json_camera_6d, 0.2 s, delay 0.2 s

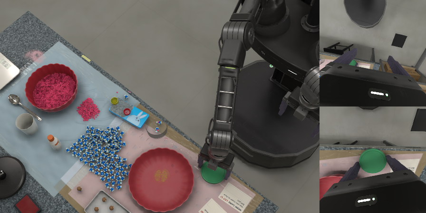R 201 236 1542, 2 52 85, 89 38 -25, 94. L 446 50 1336, 7 45 89, 74 58 -34, 110. Camera 1510, -7 -45 -89
{"right": {"position": [0.201, 0.236, 1.542], "rotation": [0.458, -0.765, 0.452, 0.888, 0.382, -0.254], "gripper": 0.094}, "left": {"position": [0.446, 0.050, 1.336], "rotation": [0.668, -0.684, 0.294, 0.741, 0.576, -0.345], "gripper": 0.110}}

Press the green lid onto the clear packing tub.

{"right": {"position": [0.190, 0.206, 1.494], "rotation": [0.458, -0.765, 0.452, 0.888, 0.382, -0.254], "gripper": 0.085}, "left": {"position": [0.446, 0.050, 1.336], "rotation": [0.668, -0.683, 0.295, 0.741, 0.575, -0.346], "gripper": 0.110}}
